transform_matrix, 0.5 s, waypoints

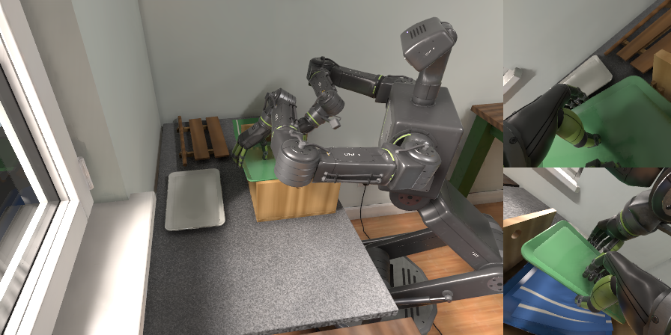R 391 76 113, 15 14 -98, 88 43 20, 37, tips 15 15 125, 21 67 125, 4 67 125, -12 65 121, -28 67 109. L 501 116 113, -6 -3 -100, -90 -44 7, 69, tips 15 -4 124, 21 -89 126, 4 -87 125, -12 -87 122, -27 -90 109. Base. Camera 228 1019 763, 23 -77 -59, -96 -28 -1
right matrix: -0.446 0.882 0.150 0.391 0.893 0.427 0.142 0.076 0.062 0.197 -0.978 0.113; gripper: 0.037; thumb: 0.015 0.015 0.125; index: 0.021 0.067 0.125; middle: 0.004 0.067 0.125; ring: -0.012 0.065 0.121; little: -0.028 0.067 0.109
left matrix: 0.442 -0.895 -0.058 0.501 -0.897 -0.441 -0.031 0.116 0.002 0.066 -0.998 0.113; gripper: 0.069; thumb: 0.015 -0.004 0.124; index: 0.021 -0.089 0.126; middle: 0.004 -0.087 0.125; ring: -0.012 -0.087 0.122; little: -0.027 -0.090 0.109
base: 0.000 0.000 0.000

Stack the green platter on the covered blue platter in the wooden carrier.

right matrix: -0.443 0.884 0.148 0.338 0.895 0.425 0.138 0.047 0.059 0.194 -0.979 0.086; gripper: 0.021; thumb: 0.015 0.032 0.122; index: 0.021 0.066 0.124
left matrix: 0.438 -0.897 -0.066 0.443 -0.899 -0.437 -0.031 0.087 -0.001 0.073 -0.997 0.085; gripper: 0.054; index: 0.020 -0.080 0.126; middle: 0.004 -0.085 0.125; ring: -0.012 -0.088 0.121; little: -0.028 -0.090 0.109
